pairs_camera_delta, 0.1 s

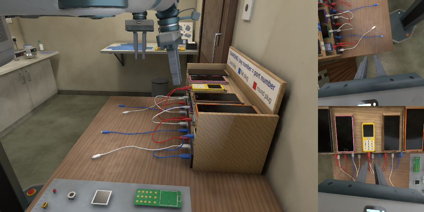R 64 -92 681, 18 90 40, -25 44 -87, 24. L -92 -240 938, -1 97 25, -100 -4 8, 24. Camera 416, 0 -89 -45

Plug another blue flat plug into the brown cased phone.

R: position x=-24 y=+4 z=-8 rotation rx=+0.0 ry=+10.7 rz=+5.4 | L: position x=+0 y=+0 z=+0 rotation rx=+0.1 ry=+0.0 rz=+0.0
